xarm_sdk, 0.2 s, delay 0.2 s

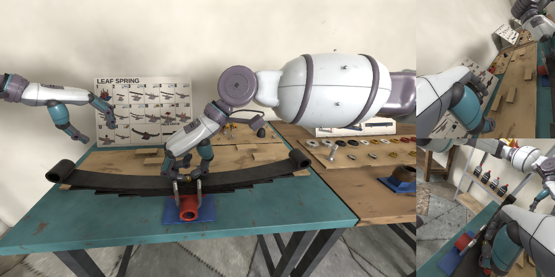R 574 27 96, -2 7 -100, -22 97 7, 3, tips 23 40 133, 27 74 136, 9 54 87. L 718 298 170, 17 -20 -97, -63 73 -26, 57, tips 21 -19 153, 30 -97 155, 6 -96 155. Base. Head -4 31. Camera 269 -6 398, 85 -6 -52, -7 -100 0
right.set_servo_cartesian([574.2, 27.3, 95.7, 176.0, -0.2, -167.5])
right.set_gripper_position(22)
right.move_thumb(23.5, 40.4, 133.3)
right.move_index(26.6, 73.7, 135.7)
right.move_middle(8.7, 54.0, 86.7)
left.set_servo_cartesian([718.3, 298.2, 169.5, -164.8, 0.0, -139.3])
left.set_gripper_position(407)
left.move_thumb(21.3, -19.0, 152.9)
left.move_index(29.9, -96.7, 154.8)
left.move_middle(5.8, -96.1, 154.7)
base.move(0.0, 0.0, 0.0)
head.move(-4.0, 31.0)

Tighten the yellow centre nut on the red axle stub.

right.set_servo_cartesian([575.0, 26.6, 94.6, 175.9, -0.3, -185.0])
right.set_gripper_position(2)
right.move_thumb(25.0, 45.8, 131.2)
right.move_index(27.8, 67.4, 133.2)
right.move_middle(8.8, 54.4, 85.1)
left.set_servo_cartesian([718.5, 298.0, 169.5, -164.8, 0.0, -139.3])
left.set_gripper_position(405)
left.move_thumb(21.3, -19.3, 152.8)
left.move_index(29.8, -96.6, 154.8)
left.move_middle(5.8, -96.0, 154.7)
base.move(-0.1, 0.0, 0.0)
